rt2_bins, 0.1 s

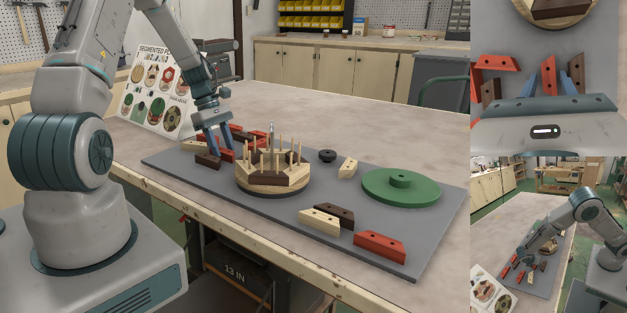R 503 196 37, 5 -39 -92, -99 -14 1, 46. Base. Camera -54 -531 426, 58 70 -41, 76 -65 -4

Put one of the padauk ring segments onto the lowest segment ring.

0 128 128 127 128 128 128 214 128 128 128
